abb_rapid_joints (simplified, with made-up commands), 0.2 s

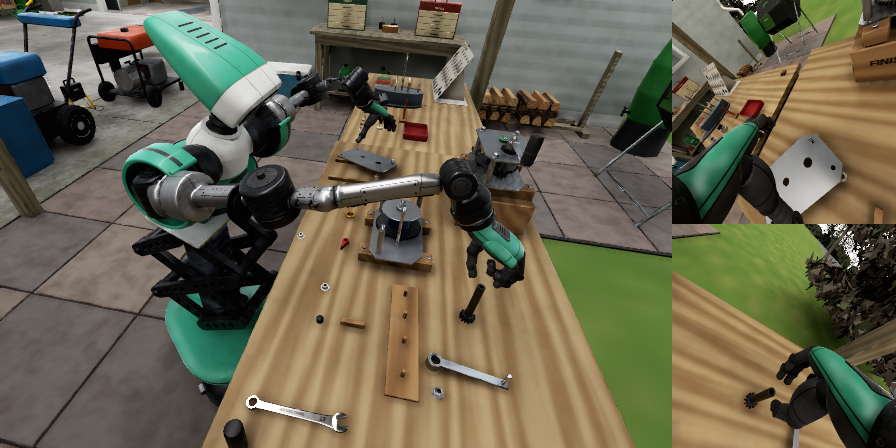R joints 121 7 -80 22 -105 71 -165, 798 -162 985, 0 0 -100, 100 0 0, 29, tips 15 25 124, 24 69 126, 7 69 126, -10 40 66, -21 39 60. L joints 160 84 -114 130 73 -116 94, 432 382 969, 0 0 -100, -49 -87 0, 96, tips 15 35 109, 21 -129 107, 4 -126 110, -13 -126 108, -32 -119 90. Torso joints 115. Base. Camera 662 -687 1447, -24 74 -62, 93 35 5
T_ROB_R: MoveAbsJ [121.3,7.3,-79.7,21.8,-105.3,70.9,-165.3], v10, fine, tool0;
T_ROB_R: g_MoveTo 29.3;
T_ROB_R: Set_thumb [14.6,24.8,124.1];
T_ROB_R: Set_index [23.7,69.1,125.6];
T_ROB_R: Set_middle [6.5,69.1,125.8];
T_ROB_R: Set_ring [-9.9,40.3,65.8];
T_ROB_R: Set_little [-21.2,39.0,59.5];
T_ROB_L: MoveAbsJ [159.8,84.4,-113.6,129.7,73.2,-115.5,93.5], v10, fine, tool0;
T_ROB_L: g_MoveTo 96.0;
T_ROB_L: Set_thumb [14.9,35.0,108.6];
T_ROB_L: Set_index [21.0,-129.2,107.3];
T_ROB_L: Set_middle [4.3,-125.7,110.4];
T_ROB_L: Set_ring [-13.5,-126.1,107.7];
T_ROB_L: Set_little [-32.3,-119.0,90.1];
Set_torso [115.4];
Set_base [0.0,0.0,0.0];

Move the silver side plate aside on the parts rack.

T_ROB_R: MoveAbsJ [121.3,7.2,-79.7,21.6,-105.3,70.9,-165.4], v10, fine, tool0;
T_ROB_R: g_MoveTo 29.4;
T_ROB_R: Set_thumb [14.7,24.6,124.1];
T_ROB_R: Set_index [23.6,68.6,125.6];
T_ROB_R: Set_middle [6.5,68.6,125.3];
T_ROB_R: Set_ring [-9.9,40.3,65.9];
T_ROB_R: Set_little [-20.5,39.1,58.7];
T_ROB_L: Set_thumb [15.3,35.9,106.3];
T_ROB_L: Set_index [21.2,-129.3,107.3];
T_ROB_L: Set_middle [3.9,-130.3,108.2];
T_ROB_L: Set_ring [-12.7,-130.8,104.0];
T_ROB_L: Set_little [-30.2,-124.7,84.2];
Set_base [0.1,0.0,0.0];
